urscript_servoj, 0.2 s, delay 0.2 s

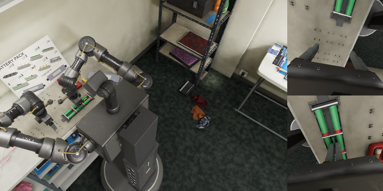R joints 109 -2 -109 109 -66 9 112, 429 6 900, 5 1 -100, 100 -4 5, 5. L joints 120 31 -115 126 -68 15 90, 437 215 954, 0 0 -100, -100 3 0, 100. Torso joints 674. Base. Camera -391 322 2172, 33 -43 -84, -79 -61 0
servoj([1.9075, -0.0426, -1.9084, 1.8961, -1.1453, 0.1606, 1.9629]) # right
rq_move(244) # right
servoj([2.0870, 0.5449, -2.0153, 2.1983, -1.1854, 0.2562, 1.5713]) # left
rq_move(23) # left
set_torso([0.674])
set_base([0.000, 0.000, 0.0000])

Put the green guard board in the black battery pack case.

servoj([1.9077, -0.0415, -1.9074, 1.9004, -1.1457, 0.1593, 1.9661]) # right
rq_move(209) # right
servoj([2.0876, 0.5449, -2.0150, 2.1992, -1.1855, 0.2566, 1.5723]) # left
set_base([0.000, 0.000, 0.0001])
